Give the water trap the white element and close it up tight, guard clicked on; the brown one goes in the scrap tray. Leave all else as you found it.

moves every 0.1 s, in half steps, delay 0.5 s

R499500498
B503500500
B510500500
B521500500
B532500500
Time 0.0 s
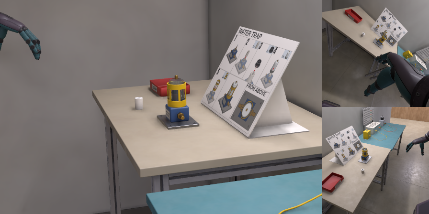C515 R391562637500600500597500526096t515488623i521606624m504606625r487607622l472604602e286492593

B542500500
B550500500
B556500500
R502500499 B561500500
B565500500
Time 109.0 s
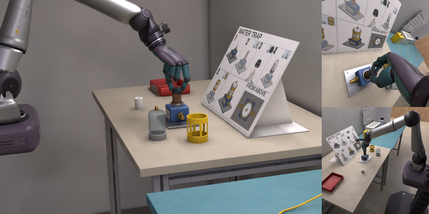C515 R508594657500600500588500452019t514529624i524562625m505562625r490543556l478542551e407499649

R499500498500426500500
R499498498501426502500
R497498499503426501500
R497498499503424501500
R499498498503424501500
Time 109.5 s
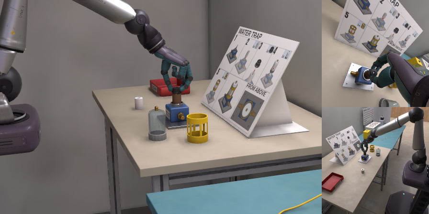C515 R508594657500600500600500507018t514529624i524562626m505562625r490543556l478542551e408496634

R499498498503424501500
R499498498503426501500
R499498498503426501500
R499496498501428502500
R499496498501430502500
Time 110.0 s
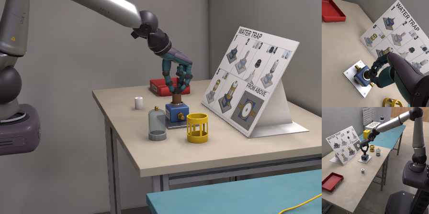C515 R508593657500600499580500560019t514529624i524562626m505562625r490543556l478542551e415498615

R499496498501432502500
R499496498501434502500
R499496498500436500500
R499498498500438500500
R499498498500440500500
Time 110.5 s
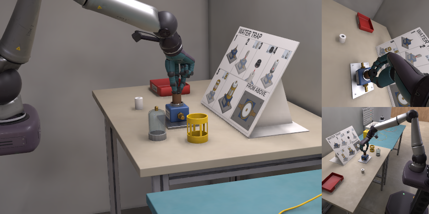C515 R508593657500600500534500594019t514528624i524562626m505562625r490543556l478542551e426507601

R499498498499442503500
R499498498499444503500
R499498498499448503500
R499496498498450501500
R499496498498454501500
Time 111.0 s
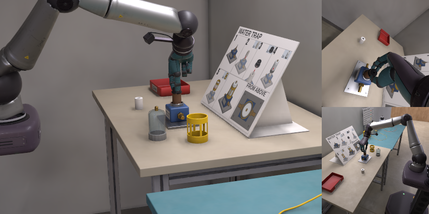C515 R508593657501600500484500599019t514529624i524562626m505562625r490543556l478542551e438517597

R500496500498456501500
R500496500498458501500
R500496500498462501500
R497496499498466501500
R497496499498476501500
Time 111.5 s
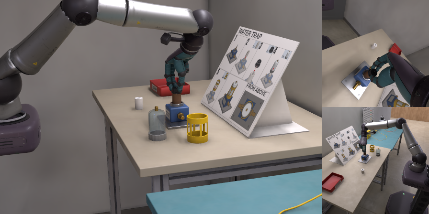C515 R508593657500600501445499583019t514529624i524563626m505562625r490543556l478542551e447525601

hold
hold
hold
R499498498t501518494i498489496m500491496
R499500498t500503499i500498499m500498499
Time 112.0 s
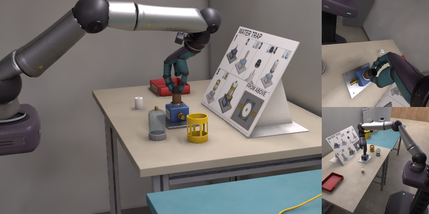C515 R508593657500600501422500562019t515529624i524563626m505563625r490543556l478542551e453531606

R499502498t500498500i500502500m500502500
Rt500496500i500504500m500504500
Rt500493500i500508500m500508500r500499501l500499501
Rt500490500i500512499m500512500r500499502l500499504
Rt500494501i500509500m501510500r500498506l500499503
Ri499503500m501504500r500499504l501499506
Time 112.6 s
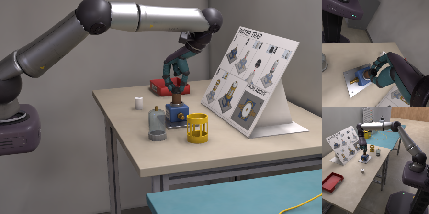C515 R508593657500600500418500558021t515528624i524564626m505563625r490543556l478542551e454532607

Rr500497504
Ri500498500r500498503l501499504
Rm500499500r500499503l500500502
Rr500500502
Rr500500502l500500501
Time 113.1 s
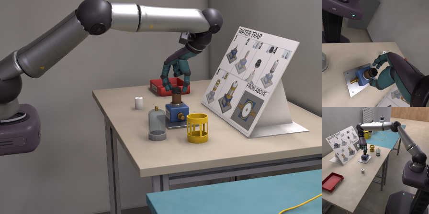C515 R508594657500600500419500558042t515519624i524576625m506576625r490541560l478540554e454532607

Rr500501502
hold
R497498499500502500500
R497498499500518500500
R498498501500538500500
R498498501500556500500
R497498499500566500500
R499498498502574499500
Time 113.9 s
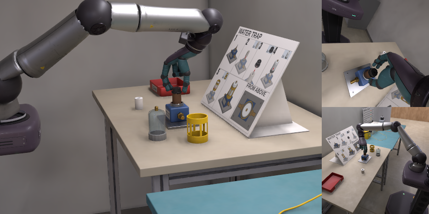C515 R508594657500600500419500558040t515519625i524574626m506574625r490540566l478539560e454532607

R499498498501580497500
R497498499501588497500
R497498499500594500500
R497498499500600500500
R497500499500604500500
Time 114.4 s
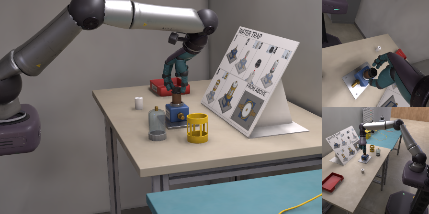C515 R508594657499600499439500579040t515519625i524574626m506574625r490540566l478539560e449527602

R497498499501610497500
R497498499501612497500
R497498499499608498500
R498498501499602498500
R498498501499592498500
